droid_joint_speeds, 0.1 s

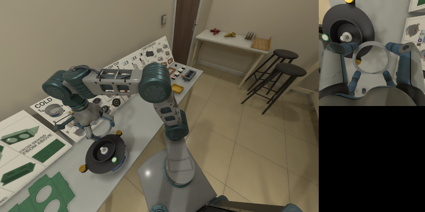R joints 20 -85 13 85 0 81 80, 377 291 203, 0 1 -100, 96 -27 0, 107, tips 0 -62 158, 63 0 158, 0 63 157, -63 0 158. Torso joints 559. Base. Camera 9 130 677, 58 -28 -77, -43 -90 0

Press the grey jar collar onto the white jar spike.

[-0.17, -0.47, -0.28, 0.30, 0.01, -0.03, 0.63, 0.43, 0.000, 0.000, 0.000, 0.000, 0.000, 0.000, 0.000, 0.000, 0.000, 0.000, 0.000, 0.000, 0.000, 0.000, 0.000, 0.00]
